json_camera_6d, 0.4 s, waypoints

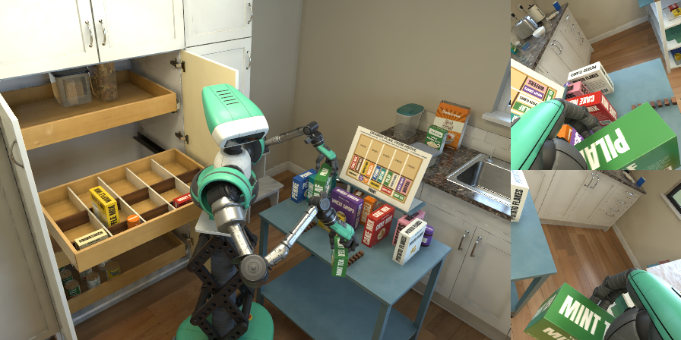R 323 290 1569, -4 87 49, 99 10 -10, 43, tips 15 18 124, 23 76 125, 6 76 125, -10 43 56, -22 42 51. L 333 11 1989, -9 91 40, -91 -24 34, 46, tips 16 -14 125, 24 -76 125, 6 -75 125, -10 -43 56, -22 -41 51. Base. Camera 2153, 4 -86 -50
{"right": {"position": [0.323, 0.290, 1.569], "rotation": [0.140, -0.485, 0.863, 0.989, 0.102, -0.104], "gripper": 0.043, "thumb": [0.015, 0.018, 0.124], "index": [0.023, 0.076, 0.125], "middle": [0.006, 0.076, 0.125], "ring": [-0.010, 0.043, 0.056], "little": [-0.022, 0.042, 0.051]}, "left": {"position": [0.333, 0.011, 1.989], "rotation": [-0.401, 0.336, -0.852, -0.912, -0.235, 0.336], "gripper": 0.046, "thumb": [0.016, -0.014, 0.125], "index": [0.024, -0.076, 0.125], "middle": [0.006, -0.075, 0.125], "ring": [-0.010, -0.043, 0.056], "little": [-0.022, -0.041, 0.051]}, "base": [0.000, 0.000, 0.000]}

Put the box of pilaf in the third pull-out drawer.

{"right": {"position": [0.323, 0.290, 1.569], "rotation": [0.140, -0.486, 0.862, 0.989, 0.102, -0.104], "gripper": 0.028, "thumb": [0.019, 0.060, 0.109], "index": [0.022, 0.053, 0.119], "middle": [0.005, 0.055, 0.118], "ring": [-0.011, 0.043, 0.056], "little": [-0.022, 0.042, 0.051]}, "left": {"position": [0.339, 0.043, 1.926], "rotation": [-0.648, 0.241, -0.723, -0.752, -0.355, 0.556], "gripper": 0.032, "thumb": [0.019, -0.058, 0.110], "index": [0.022, -0.052, 0.119], "middle": [0.005, -0.053, 0.117], "ring": [-0.011, -0.044, 0.055], "little": [-0.022, -0.041, 0.051]}, "base": [0.000, 0.000, 0.000]}
